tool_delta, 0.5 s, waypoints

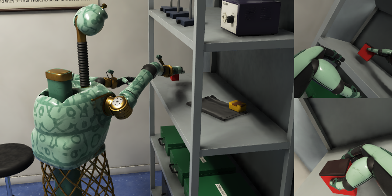R 147 577 2018, -6 37 93, 100 0 6, 35, tips 13 15 104, 18 62 105, 3 63 105. L -62 629 1964, 93 17 -32, -32 0 -95, 69, tips 12 2 105, 17 -80 106, 3 -80 105. Camera 665, 0 34 94, 100 1 0

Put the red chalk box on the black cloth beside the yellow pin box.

R437564336460501518485t502519496i499488497m500492498 L501502501500500500501t500500500i500499500m500500500
